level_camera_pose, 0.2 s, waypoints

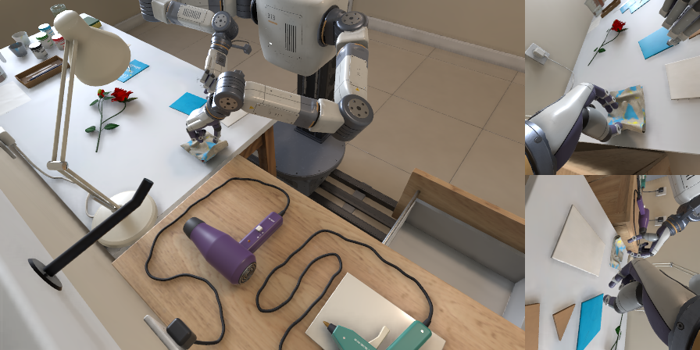R -235 637 881, -61 77 -19, 30 0 -95, 8, tips 15 31 125, 15 63 126, 7 43 75, -10 40 66, -22 39 60. L -209 634 659, -2 100 2, 96 2 -29, 28, tips 15 -26 124, 23 -68 125, 6 -68 125, -10 -40 66, -21 -40 59. Base. Camera 1445, -6 78 63, 100 8 0
R441659470439577481530500405008t500500500i500500500m500500500r500500500l500500500 L448659415498600502596502471028t500500500i500500500m500500500r500500500l500500500 B500500500

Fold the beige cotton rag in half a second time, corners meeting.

Ri500500501 L446658416497600503600503499027r500500499
